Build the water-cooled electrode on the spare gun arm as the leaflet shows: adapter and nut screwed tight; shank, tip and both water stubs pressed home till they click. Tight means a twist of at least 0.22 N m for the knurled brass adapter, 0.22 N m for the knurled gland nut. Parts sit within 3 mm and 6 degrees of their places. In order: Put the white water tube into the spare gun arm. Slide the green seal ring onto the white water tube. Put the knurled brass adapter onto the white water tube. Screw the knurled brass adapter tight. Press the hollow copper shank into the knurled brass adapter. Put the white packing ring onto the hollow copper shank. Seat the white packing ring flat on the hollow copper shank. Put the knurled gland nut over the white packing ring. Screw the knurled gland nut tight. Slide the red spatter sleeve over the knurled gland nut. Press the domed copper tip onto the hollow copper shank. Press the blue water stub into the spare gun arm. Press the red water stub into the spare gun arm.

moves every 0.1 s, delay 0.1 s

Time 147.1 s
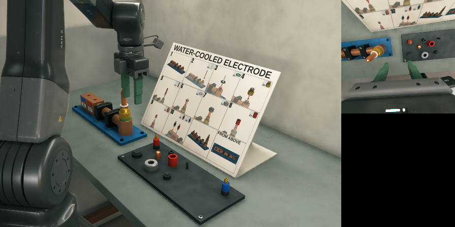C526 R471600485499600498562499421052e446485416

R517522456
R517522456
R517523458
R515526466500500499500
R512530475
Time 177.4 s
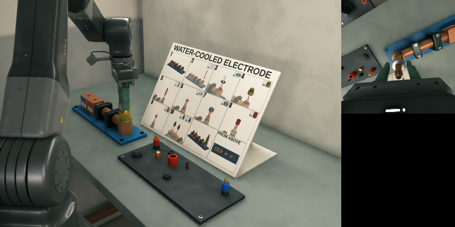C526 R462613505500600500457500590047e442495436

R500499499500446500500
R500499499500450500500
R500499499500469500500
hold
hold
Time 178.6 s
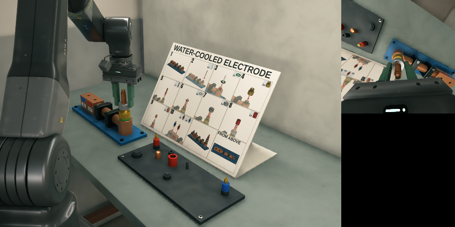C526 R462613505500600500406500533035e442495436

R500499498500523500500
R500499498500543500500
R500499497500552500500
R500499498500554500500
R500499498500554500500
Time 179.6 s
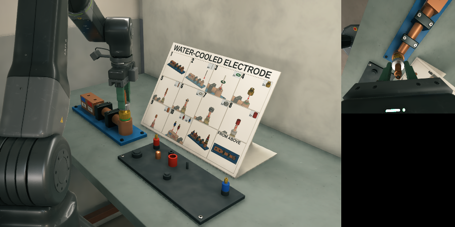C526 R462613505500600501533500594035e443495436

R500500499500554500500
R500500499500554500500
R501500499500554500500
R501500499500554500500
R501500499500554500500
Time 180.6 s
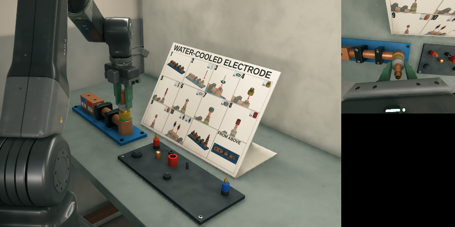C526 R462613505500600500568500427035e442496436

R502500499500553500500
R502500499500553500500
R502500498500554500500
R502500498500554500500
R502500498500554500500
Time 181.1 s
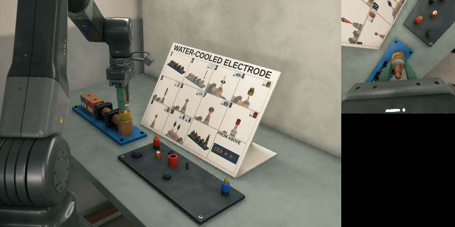C526 R462613505500600500473500404035e443496436

R502500498500554500500
R502500497499554500500
R502500497499550500500
R502500497499531500500
R502500497499511500500
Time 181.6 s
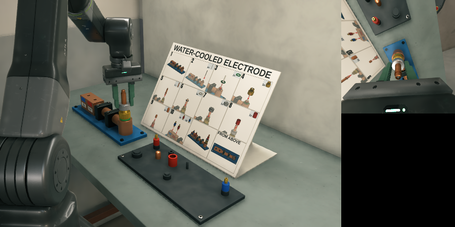C526 R462613505499600500404499471035e443495436

hold
hold
R502500497500499500514
R502500497500499500512
hold
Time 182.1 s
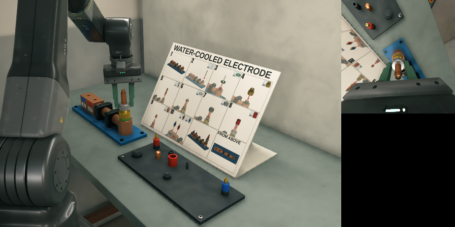C526 R462613505499600501402499481037e443495436

hold
R499499499499496500500
R499499499500477500500
R499499499500457500500
R500499499500448500500
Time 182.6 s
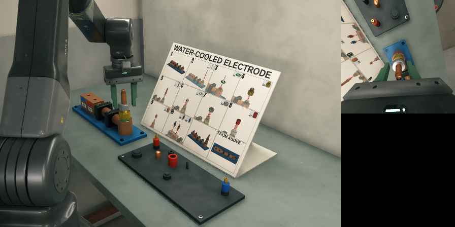C526 R463613504499600500409499458047e443496436

R500499499500446500500
R500499499501446500500
R500499499501446500500
R500499499500447500500
R501499498500447500500
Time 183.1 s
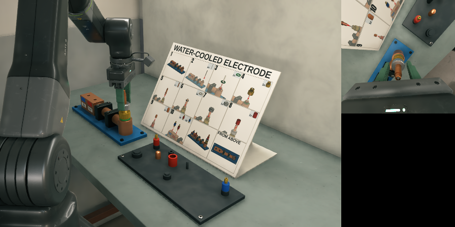C526 R463613505500600500489500401047e443496436

R501499498500446500500
R500499499500446500500
R500499499500446500500
R500499499500446500500
R500499498500446500500
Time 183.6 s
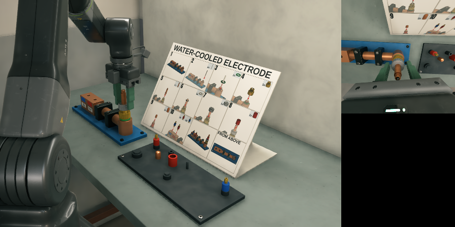C526 R463613505500600500579500439047e443496436

R500499498500447500500
R500499499500447500500
R500499499500446500500
R500499498500446500500
R500499498500446500500
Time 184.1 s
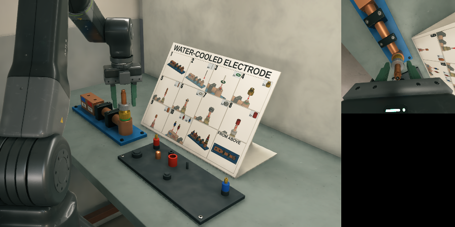C526 R463613505500600500593500537047e443496436

R500499499500446500500
R500499499500446500500
R500499499501447500500
R500499498501447500500
R500499498500446500500
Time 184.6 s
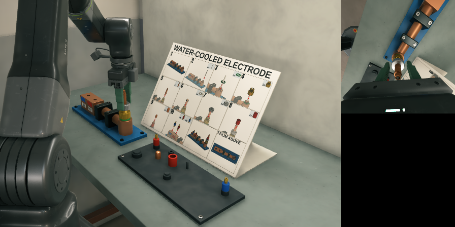C526 R462613505500600501517499599047e443496436

R500499498500446500500
R500499498500446500500
R501499498500446500500
R501499499500446500500
R500499499500450500500
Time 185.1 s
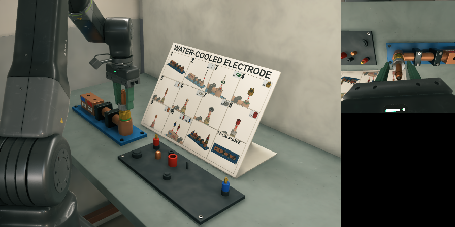C526 R463613504500600500424500565047e443496436

R500499499500469500500
hold
hold
R500499498501500500460
R500499498501500500460
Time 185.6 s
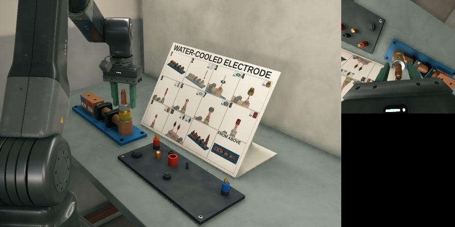C526 R463613505500600500405500532047e443496436

R500498499500500500460
R500499499500500500460
R501499499500500500490
R501499499500501500490
R501499499500504500490
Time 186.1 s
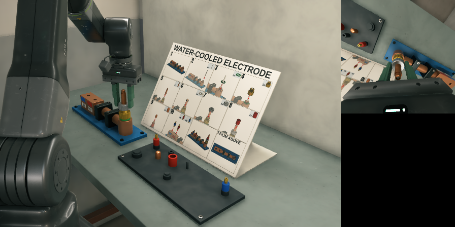C526 R462613504500600500405500532035e442496436

R501499499500523500500
R501499499500543500500
R501499499500552500500
R501499499500555500500
R501499499500555500500
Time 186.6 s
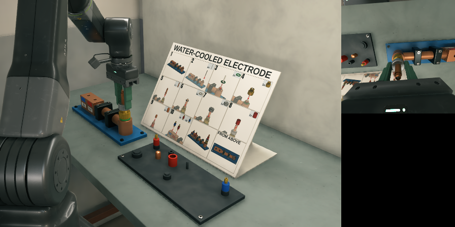C526 R462613505500600500443500582035e442496436

R501499498500555500500
R501499498500555500500
R501499498500554500500
R501499498500554500500
R501498498500555500500
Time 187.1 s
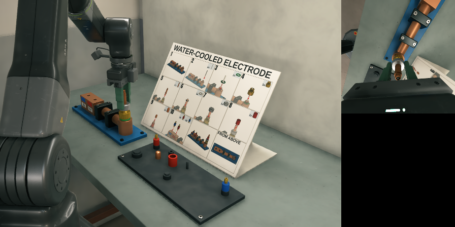C526 R462613505500600500541500591035e443496436

R501498498500555500500
R501498498500555500500
R501498498500555500500
R501499498500554500500
R501499498500554500500
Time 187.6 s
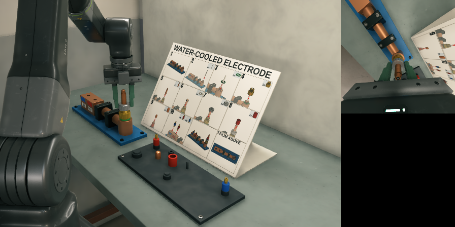C526 R462613505500600501599500511035e443496436

R501499498499555500500
R501499498499555500500
R501499498500555500500
R501500498500554500500
R501500498500554500500
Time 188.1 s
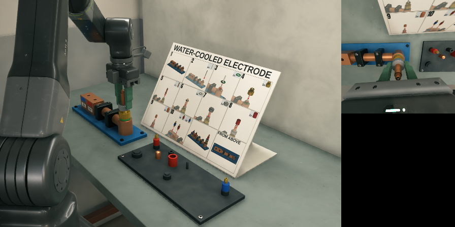C526 R463613505500600500560500420035e443496436

R501500498500555500500
R501499498500555500500
R501499498500554500500
R501499498500554500500
R501499498499554500500
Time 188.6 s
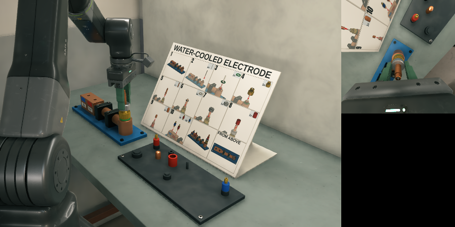C526 R463613505500600500463500407035e443496436

R501499498499554500500
R501499498500555500500
R501499499500551500500
R501499499500532500500
hold
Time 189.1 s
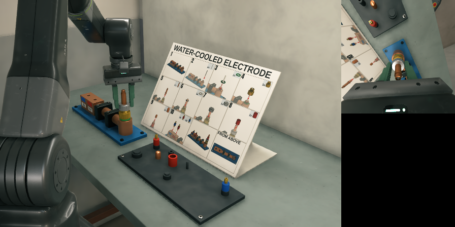C526 R462613504500600500403500477035e443496436

hold
hold
R501499499500501500514
R501499499500501500512
hold
hold
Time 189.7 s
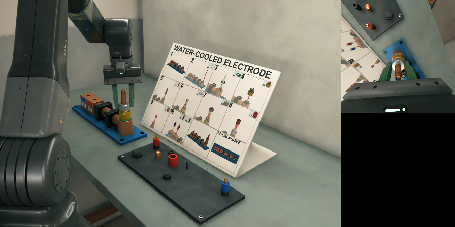C526 R462613504500600500402500481037e443496436

hold
hold
R500499498500488500500
R500499499500469500500
R500499499500456500500
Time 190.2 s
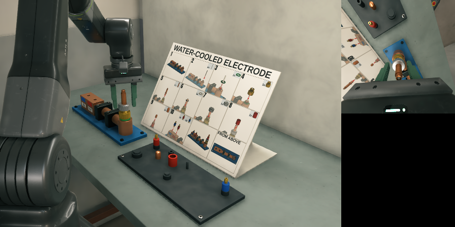C526 R463613505500600500405500468047e443496436

R499500499500452500500
R499499498500451500500
R500499498500451500500
R501499498500451500500
R501499499500451500500
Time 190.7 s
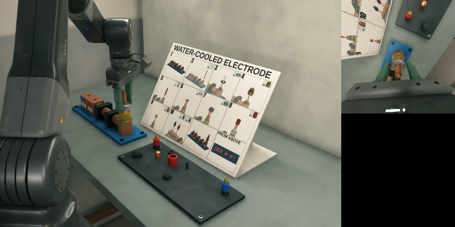C526 R462613505500600500468500405047e442496436

R500499499500451500500
R500499499500451500500
R500499498500451500500
R500500498500451500500
R500500498500451500500
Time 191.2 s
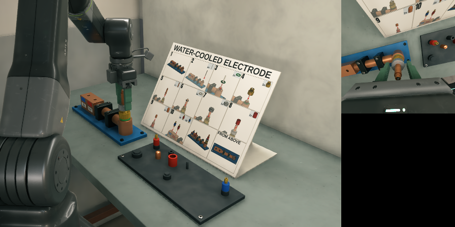C526 R463613505501600500558499418047e442496436

R500499498500452500500
R500498498500463500500
R500499498500482500500
hold
R500499499
